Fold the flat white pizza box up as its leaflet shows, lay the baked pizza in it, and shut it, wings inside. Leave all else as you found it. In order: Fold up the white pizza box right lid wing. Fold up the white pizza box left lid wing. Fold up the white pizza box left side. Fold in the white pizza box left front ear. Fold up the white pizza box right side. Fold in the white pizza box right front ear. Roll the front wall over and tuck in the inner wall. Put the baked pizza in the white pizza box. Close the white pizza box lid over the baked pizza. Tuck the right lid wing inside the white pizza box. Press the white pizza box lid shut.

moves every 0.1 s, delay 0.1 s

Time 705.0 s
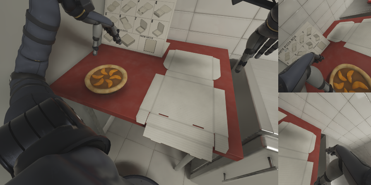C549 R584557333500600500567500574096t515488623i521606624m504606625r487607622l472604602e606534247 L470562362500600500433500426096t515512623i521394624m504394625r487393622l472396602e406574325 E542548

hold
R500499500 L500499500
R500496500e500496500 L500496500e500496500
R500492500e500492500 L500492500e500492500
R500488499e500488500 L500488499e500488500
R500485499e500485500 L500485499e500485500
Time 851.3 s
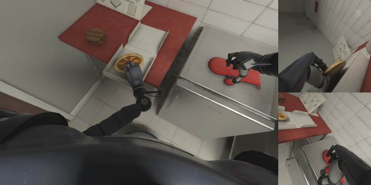C566 R594609319500600500501500600028t516517606i516577608m506544574r490540566l479539560e640550229 L493640347472555579513583446019t514474624i519442627m505439626r487439624l469440612e443629249 E511566

Li501485501m500485503r498486502l500487500
Li501485501m500485502r498485501l500487499
Li500485500m500485501r498485500l502489498
Li500485499m501485500r499485499l502488497
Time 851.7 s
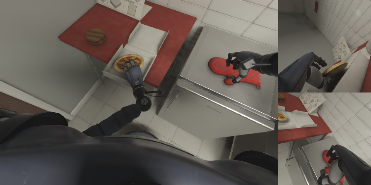C566 R594609319500600500501500600028t516517606i516577608m506544574r490540566l479539560e640550229 L493640347472555579513583446042t514475624i520420629m506417632r485418628l469421612e443629249 E511566

Li500485498m501485499r499485498l503490497
Li501487497m500485498r499485497l502489496
Li501487497m500485498r498485496l500489496
Lt500498500i501486496m500485497r498486496l499490496
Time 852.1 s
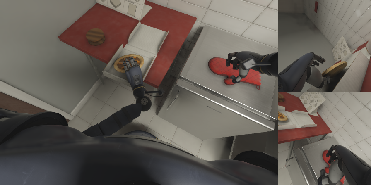C566 R594609319500600500501500600028t516517606i516577608m506544574r490540566l479539560e640550229 L493640347472555579513583446060t514475624i521402627m507398630r484399625l472407608e443629249 E511566

Li501486495m500485496r498486495l498491496
L499501500498499499500i501486494m500485495r499486494
L498503499492498495500i500489495m500485494r499487493l499496497e497499505
L497506499486498492500i500489494m500486493r499488493l499496497e496499506
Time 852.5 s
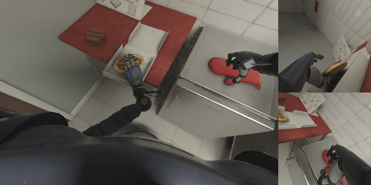C566 R594609319500600500501500600028t516517606i516577608m506544574r490540566l479539560e640550229 L493641347473557577515582444078t514475624i522385620m507378626r482380618l470397603e443629250 E511566

L497508500482498491500i501489493m500488493r499491494l499496497e496499509
L498510500481498491500i501490494m500491494e495499514
L499512501482499493500e494499517
L499514501482500494500l499496497e495498517
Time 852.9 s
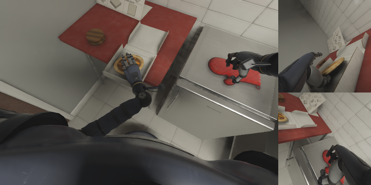C566 R594609319500600500501500600028t516517606i516577608m506544574r490540566l479539560e640551229 L492646347479578559526563427091t514475624i523373613m507364617r481370612l470396603e441629255 E511566

L500512500483500494500e495498517
L501511499485500495500i500501501l499496497e495497517
L502509496486500495500l499496497e496497514
L502505493487500495500e498498509
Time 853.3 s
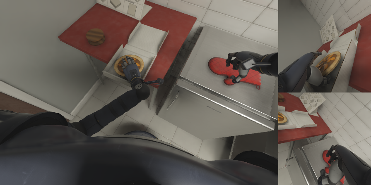C566 R594609319500600500501500600028t516517606i516577608m506544574r490540566l479539560e640550229 L493652346486591539530542414092t514475624i523372612m507363616r481369611l469395602e439627262 E511566

L502503492489500496500i500499500l499496497e498498509
L502499492490500497500e497498511
L502490494492500498500l499496497e499498510
L501481497494500498500i501497498m499499499r501499499
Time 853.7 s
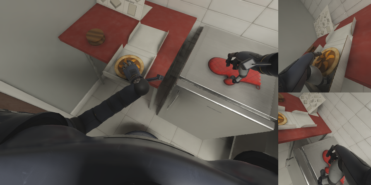C566 R594609319500600500501500600028t516517606i516577608m506544574r490540566l479539560e640550229 L494652342492597524532525409091t514474624i523373613m507363616r481369611l469394602e438627266 E511566

L500475500495500498500i501495496m498498498r502498498l499496497
L500473501496500499500r503498497
L499470502497500499500i501496497r502498498
L499472502497500499500i501496497l499496497
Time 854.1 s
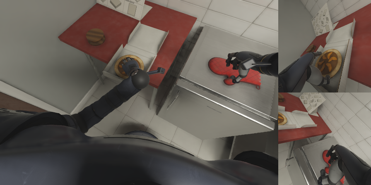C566 R594609319500600500501500600028t516517606i516577608m506544574r490540566l479539560e640550229 L494642341494598518532519407093t514474624i523370611m505361615r483368609l469394601e441626269 E511566

L500483501m499500499r501499499
hold
Ll498496497
hold
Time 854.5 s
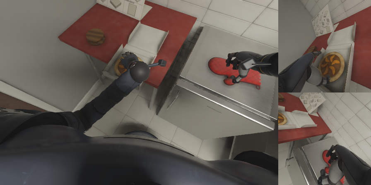C566 R594609319500600500501500600028t516517606i516577608m506544574r490540566l479539560e640550229 L494636342495599516532516407095t514474624i524367608m504361614r484367608l469392600e442626271 E511566

Ll499496497
Ll499496497
L499500501l499496497
Ll499496497
Ll499496497
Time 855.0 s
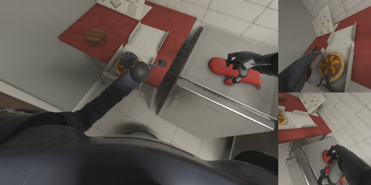C566 R594609319500600500501500600028t516517606i516577608m506544574r490540566l479539560e640550229 L494636342495599516532516407095t514474624i524367608m504361614r484366608l467389598e442626271 E511566

Ll499496497
Ll499496497
Ll499496496
R500497500 L500497500l499498498e498496503
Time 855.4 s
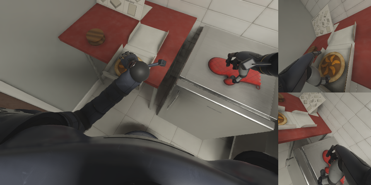C566 R594609319500600500501500600028t516517606i516577608m506544574r490540566l479539560e640550229 L494636342495599516532517407095t514474624i524367608m504361614r484366608l466384594e442626271 E511566

R500490500e500490500 L500491500l499497497e498490503
R500484500e500483500 L500485500e499484501
R500484500e500483500 L500484500l499499498e500483499
R500489499e500489500 L500489500e500488499
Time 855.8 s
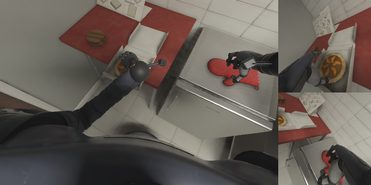C566 R594608319500600500501500600028t516517606i516577608m506544574r490540566l479539560e640549229 L494636342495599516532517407095t514474624i524367608m504361614r484366608l465381591e442624272 E511566

hold
R500500500 Ll499498498
Ll499497497
hold
